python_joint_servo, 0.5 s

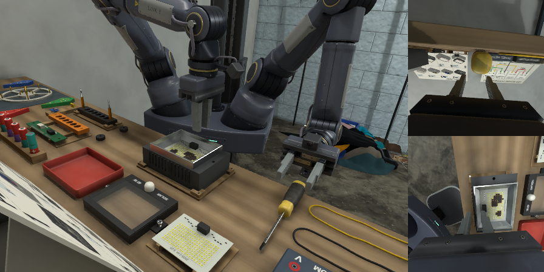R joints -18 51 43 83 -45 80 0, 408 95 906, 0 0 -100, 95 -32 0, 22. L joints 23 32 -21 127 123 75 5, 493 323 866, 96 -26 -11, 26 96 1, 46. Torso joints 405. Base. Camera 978 285 1163, -86 -27 -43, -32 94 5
right.servo_j([-0.317, 0.887, 0.755, 1.451, -0.778, 1.393, 0.007])
right.gripper.move(0.022)
left.servo_j([0.405, 0.565, -0.367, 2.225, 2.150, 1.315, 0.082])
left.gripper.move(0.046)
torso.move(0.405)
base.move(0.000, 0.000, 0.000)

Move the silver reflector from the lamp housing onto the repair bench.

right.servo_j([-0.308, 0.914, 0.731, 1.499, -0.802, 1.327, 0.020])
